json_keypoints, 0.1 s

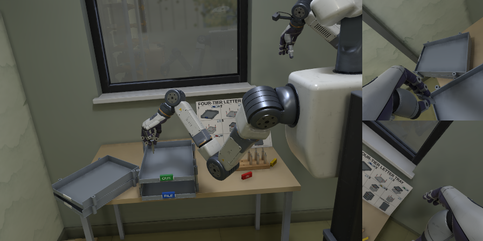R 608 -47 553, 0 0 -100, 100 0 0, 96, tips 15 -12 123, 21 106 124, 4 106 125, -13 107 122, -28 104 102. L 404 589 260, -1 5 -100, 4 -100 -5, 3, tips 15 -37 124, 23 -54 125, 6 -57 125, -10 -43 56, -22 -42 51. Base. Camera -668 455 761, 93 0 -36, -3 -100 -8
{"right": {"points": [608.3, -47.5, 673.1, 550.4, -47.4, 553.1, 666.4, -47.4, 553.1], "thumb": [15.0, -12.0, 123.1], "index": [21.1, 105.6, 124.2], "middle": [4.0, 106.2, 125.3], "ring": [-12.5, 106.7, 121.6], "little": [-28.1, 104.4, 102.2]}, "left": {"points": [405.0, 583.2, 379.7, 404.2, 577.4, 259.3, 403.3, 600.6, 260.4], "thumb": [14.6, -37.3, 124.2], "index": [23.5, -53.9, 125.1], "middle": [5.9, -57.2, 125.3], "ring": [-10.2, -42.6, 55.6], "little": [-21.9, -41.6, 50.9]}, "base": [0.0, 0.0, 0.000]}

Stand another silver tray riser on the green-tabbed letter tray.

{"right": {"points": [608.4, -47.0, 673.1, 550.4, -46.9, 553.1, 666.4, -47.0, 553.1]}, "left": {"points": [402.9, 633.6, 361.6, 402.6, 630.8, 241.2, 400.3, 650.6, 242.5], "thumb": [14.3, -48.3, 120.7], "index": [22.9, -49.2, 123.4], "middle": [5.6, -49.4, 121.4], "ring": [-10.6, -42.1, 56.0], "little": [-21.1, -40.8, 51.8]}, "base": [0.0, -0.1, 0.000]}
